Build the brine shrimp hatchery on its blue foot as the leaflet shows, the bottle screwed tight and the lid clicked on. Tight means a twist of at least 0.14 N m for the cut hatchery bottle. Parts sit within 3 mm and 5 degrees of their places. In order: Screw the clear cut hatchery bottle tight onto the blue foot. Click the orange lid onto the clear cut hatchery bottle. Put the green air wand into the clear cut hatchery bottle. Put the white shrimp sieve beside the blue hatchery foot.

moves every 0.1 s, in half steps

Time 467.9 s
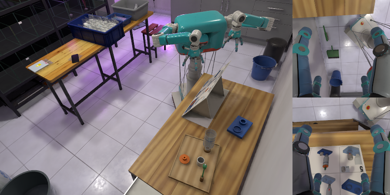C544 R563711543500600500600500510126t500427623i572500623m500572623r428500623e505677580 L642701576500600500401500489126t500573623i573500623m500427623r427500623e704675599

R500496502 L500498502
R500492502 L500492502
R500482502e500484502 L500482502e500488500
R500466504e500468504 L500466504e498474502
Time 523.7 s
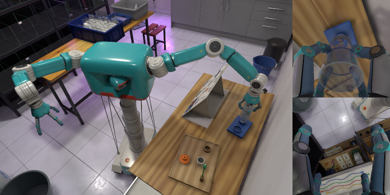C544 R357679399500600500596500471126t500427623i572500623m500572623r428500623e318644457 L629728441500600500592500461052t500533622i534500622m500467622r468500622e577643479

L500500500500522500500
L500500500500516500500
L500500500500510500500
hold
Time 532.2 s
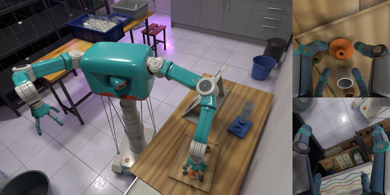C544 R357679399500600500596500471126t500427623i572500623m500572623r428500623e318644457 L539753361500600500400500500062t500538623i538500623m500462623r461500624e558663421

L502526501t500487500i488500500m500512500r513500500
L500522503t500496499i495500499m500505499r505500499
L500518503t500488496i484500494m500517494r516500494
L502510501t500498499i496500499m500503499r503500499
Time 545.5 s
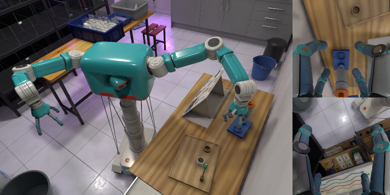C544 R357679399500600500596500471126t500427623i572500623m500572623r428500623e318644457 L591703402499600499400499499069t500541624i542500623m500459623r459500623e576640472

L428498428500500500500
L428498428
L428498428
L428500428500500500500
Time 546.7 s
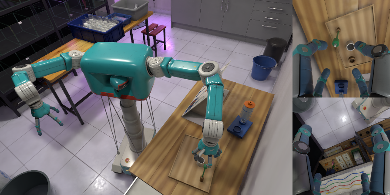C544 R357679399500600500596500471126t500427623i572500623m500572623r428500623e318644457 L547708356500600501400500499069t500541624i542500623m500459623r459500623e560645427

L489510491
hold
hold
hold
hold
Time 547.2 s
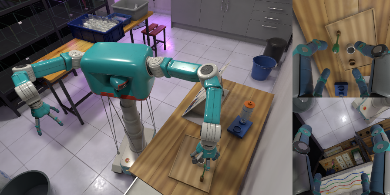C544 R357679399500600500596500471126t500427623i572500623m500572623r428500623e318644457 L546710355500600500400500499069t500541624i542500623m500459623r459500623e558646425

L511516496t500495499i496500500m500504500r504500500
L518534492t500487499i488500500m500512500r512500500
L515546492t500488500r512500500
L507546495t500489500i488500500m500511500r512500500
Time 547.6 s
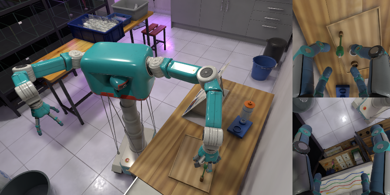C544 R357679399500600500596500472126t500427623i572500623m500572623r428500623e318644457 L548717353500600500400500499051t500531623i534500623m500467623r467500623e558648423

L502540501t500495500i495500500m500504500r505500500
L500532503t500496500i495500500m500504500r505500500
L502518501i496500500m500504500
Lt500497499i495500499m500505499r506500499
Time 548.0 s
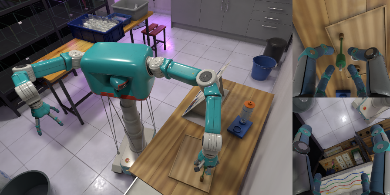C544 R357679399500600500596500471126t500427623i572500623m500572623r428500623e318644457 L549724353500600501400500499039t500525623i527500623m500472623r474500623e557651422

Lt500499500i498500500m500502500r502500500
L499494502t500501500m500501500
hold
Lt500501500
Lt500492500i492500500m500507500r508500500
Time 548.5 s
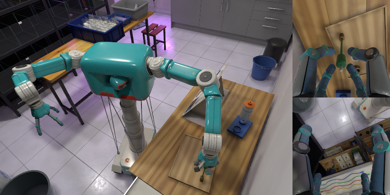C544 R357679399500600500596500471126t500427623i572500623m500572623r428500623e318644457 L548724353500600500400500499037t500525623i525500623m500475623r476500623e557651422

L500496503499498502500t500488500i489500500m500511500r512500500
Lt500488500i488500500m500511500r512500500
Lt500495500i495500500m500510500r506500500
Lt500496500i495500500m500505500r505500500
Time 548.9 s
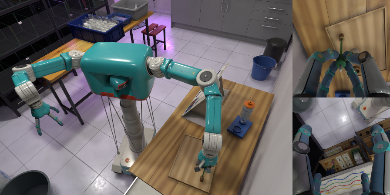C544 R357679399500600500596500471126t500427623i572500623m500572623r428500623e318644457 L548724353499600500400499498015t500514624i515500624m500485624r486500624e558651422

Lt500498499i498500499m500501499r503500498
Lt500492496i489500495m500509495r512500494
Lt500487493i482500490m500517490r519500489
Lt500487492i480500488m500518489r520500488
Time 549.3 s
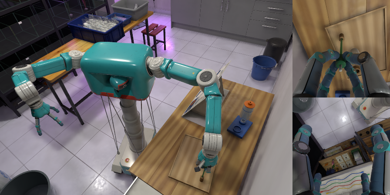C544 R357679399500600500596500471126t500427623i572500623m500572623r428500623e318644457 L548724353499600500400499498013t500512623i514500623m500486623r488500623e558651422

Li481500489
Lm500517490
Lt500487493i481500489m500518490r520500488
Lt500486492i479500487m500519488r521500487
Lm500520488
L502480501
L502454501
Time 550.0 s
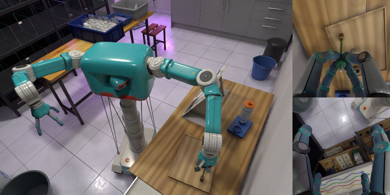C544 R357679399500600500596500471126t500427623i572500623m500572623r428500623e318644457 L549723353499600500400499498012t500512622i513500623m500487622r488500623e558651423

L500436503
L502432504
L514434515
L531436534
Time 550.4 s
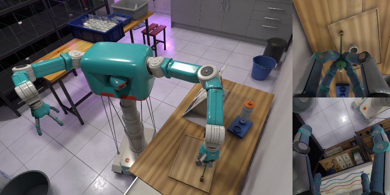C544 R357679399500600500596500471126t500427623i572500623m500572623r428500623e318644457 L549710354499600500400499498012t500512622i513500623m500487622r488500623e559646426

L548438554
R502496504 L562442566
L568446571
L568448574501500498500
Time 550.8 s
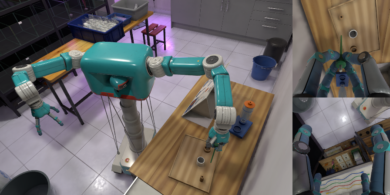C544 R357679399500600500596500472126t500427623i572500623m500572623r428500623e318644457 L562698367499600499400499498012t500512622i513500623m500487622r488500623e567642440

L568450574
L570452575
L570456575
L570456575
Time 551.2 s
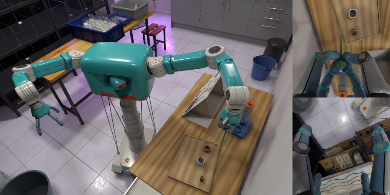C544 R357679399500600500596500471126t500427623i572500623m500572623r428500623e318644457 L576688384500600500400500498012t500512622i513500623m500487622r488500623e573640456

L570458575500502500500
L570458575e513506561
L573458578
L571460577
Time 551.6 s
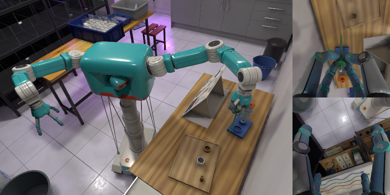C544 R357679399500600500596500472126t500427623i572500623m500572623r428500623e318643457 L592680400500600499400500499012t500512622i513500623m500487622r488500623e576641470

L571462577
L571464577
L571466577e494486537
L573466578e488470532
